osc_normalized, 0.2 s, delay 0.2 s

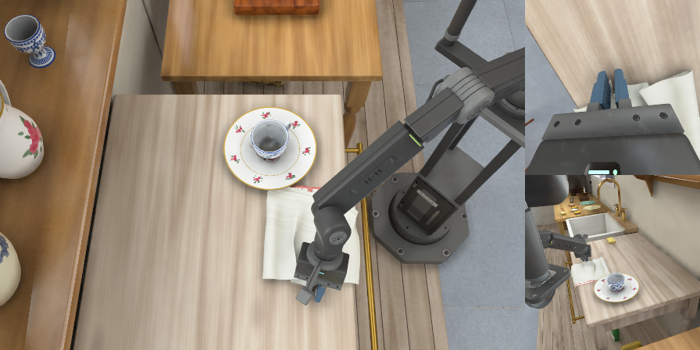R 672 -28 22, 42 24 -87, 49 -87 0, 11. Camera 862 46 1039, -27 -30 -92, -72 70 -2

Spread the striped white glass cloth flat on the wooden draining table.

[-0.007, 0.011, 0.000, 0.010, 0.007, 0.013, 0.93]
